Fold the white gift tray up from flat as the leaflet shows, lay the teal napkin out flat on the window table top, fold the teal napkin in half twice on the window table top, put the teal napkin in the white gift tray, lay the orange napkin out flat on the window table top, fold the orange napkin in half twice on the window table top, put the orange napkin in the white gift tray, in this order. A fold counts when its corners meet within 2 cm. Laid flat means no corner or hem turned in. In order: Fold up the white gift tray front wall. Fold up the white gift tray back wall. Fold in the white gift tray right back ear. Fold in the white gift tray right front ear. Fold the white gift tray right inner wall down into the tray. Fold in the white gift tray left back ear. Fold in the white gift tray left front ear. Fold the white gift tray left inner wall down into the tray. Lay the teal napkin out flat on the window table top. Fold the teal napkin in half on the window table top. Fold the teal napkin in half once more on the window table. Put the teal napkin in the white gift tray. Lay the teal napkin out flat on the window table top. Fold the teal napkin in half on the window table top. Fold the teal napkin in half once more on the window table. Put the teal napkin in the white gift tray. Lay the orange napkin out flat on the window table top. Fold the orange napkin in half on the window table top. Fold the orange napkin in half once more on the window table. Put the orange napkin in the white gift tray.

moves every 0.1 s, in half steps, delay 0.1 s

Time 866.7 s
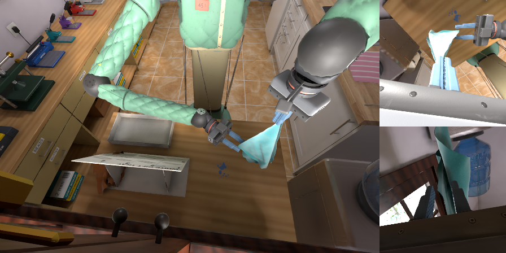C557 R542656328575501434566500575030e383635406 L553597320499600501446498584002e635484398

R497498501498500499470
R499498502
R499498502500500500500
hold
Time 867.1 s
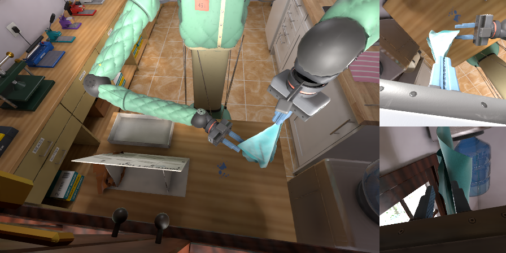C557 R542657328575500434566501575029e384636406 L553597320499600501446498584002e636485398

hold
hold
hold
hold
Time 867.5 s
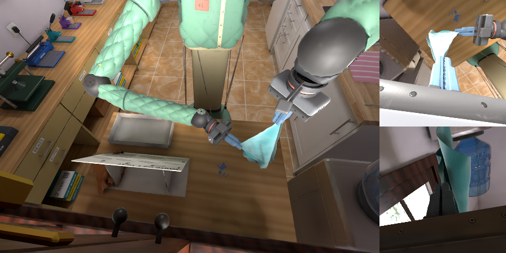C557 R542657328575500434566501575002e384635406 L553597320499600501446498584002e636485398

hold
R501494503501494503500 L506500502498500499500
R501492503502488505500 L514506502496502498500
R501490503503482508500 L524508499496508500500e521528485
R500488504505478509500 L530510495497512503500e544550481
